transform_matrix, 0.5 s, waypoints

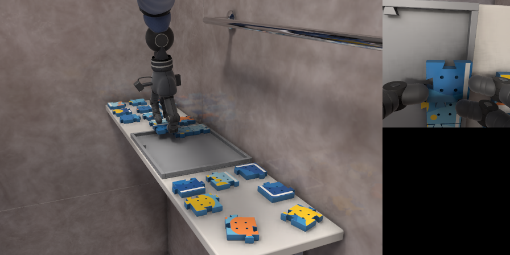R 736 -55 35, 9 8 -99, 3 100 9, 39, tips 0 -33 159, 15 35 162, -15 22 157. Base. Camera 393 -1073 403, 36 87 -33, 92 -38 0
matrix: -0.996 0.029 0.090 0.736 0.036 0.996 0.084 -0.055 -0.087 0.087 -0.992 0.035; gripper: 0.039; thumb: 0.000 -0.033 0.159; index: 0.015 0.035 0.162; middle: -0.015 0.022 0.157
base: 0.000 0.000 0.000

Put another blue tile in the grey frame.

matrix: -0.997 0.030 0.073 0.734 0.037 0.995 0.091 -0.059 -0.070 0.094 -0.993 0.033; gripper: 0.024; thumb: 0.000 -0.023 0.155; index: 0.015 0.021 0.157; middle: -0.015 0.023 0.157
